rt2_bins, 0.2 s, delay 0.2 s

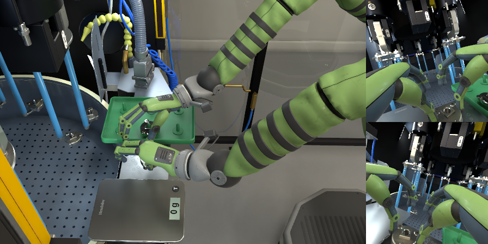R 851 39 71, 45 44 -78, 83 11 54, 56, tips 14 5 146, 23 76 144, 6 76 144. L 846 101 73, 49 -39 -78, -84 2 -54, 56, tips 14 -5 146, 23 -76 144, 6 -76 144. Camera 726 642 752, 1 -71 -71, -100 -2 0

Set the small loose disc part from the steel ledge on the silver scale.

0 135 155 127 128 128 128 140 128 128 128 128 128 128 128 128 128 135 155 127 128 128 128 135 129 128 128 128 128 128 128 128 128
